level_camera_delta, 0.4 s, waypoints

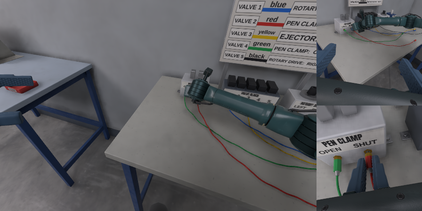R 191 382 567, 27 60 75, 94 -1 -33, 12. L -255 152 220, 87 23 44, 44 6 -90, 110. Base. Head 0 38. Camera 1283, 0 62 79, 100 0 0

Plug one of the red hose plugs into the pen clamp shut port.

R505500512500500500488 L500500501 B500499500
